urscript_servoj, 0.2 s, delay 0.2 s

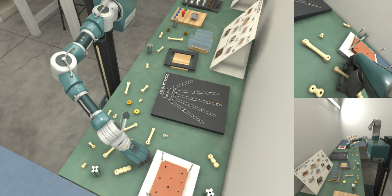R joints 76 89 -95 67 122 -41 -41, 460 -628 -5, 0 0 -100, 100 6 0, 10, tips 17 29 106, 18 64 107, 7 44 74, -10 40 66, -22 39 59. Torso joints 656. Base. Camera 632 -919 877, -25 54 -80, 91 41 -1
servoj([1.3304, 1.5552, -1.6643, 1.1662, 2.1240, -0.7191, -0.7170])
rq_move(229)
set_thumb([0.017, 0.029, 0.106])
set_index([0.018, 0.064, 0.107])
set_middle([0.007, 0.044, 0.074])
set_ring([-0.010, 0.040, 0.066])
set_little([-0.022, 0.039, 0.059])
set_torso([0.656])
set_base([0.000, 0.000, 0.0000])

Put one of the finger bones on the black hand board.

servoj([1.3285, 1.5599, -1.6649, 1.1787, 2.1165, -0.7146, -0.7082])
rq_move(250)
set_thumb([0.017, 0.034, 0.107])
set_index([0.018, 0.058, 0.108])
set_ring([-0.010, 0.041, 0.066])
set_little([-0.021, 0.039, 0.059])
set_base([0.000, 0.000, 0.0002])
